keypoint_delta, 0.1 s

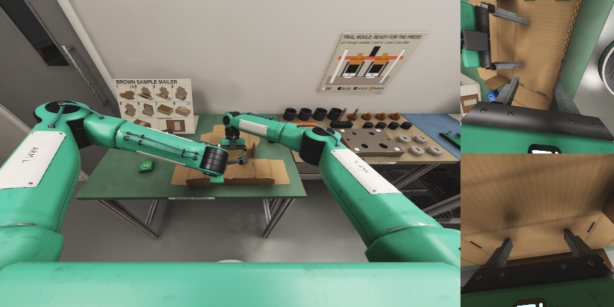R 12 596 477, 1 87 -49, 100 0 2, 100. L -45 523 372, 0 88 47, 0 47 -88, 70. Base. Head 0 48. Camera 614, 0 74 67, 100 0 0

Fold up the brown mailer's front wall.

R500513496497500498506500499 L500509510499493532500481514 B500500500
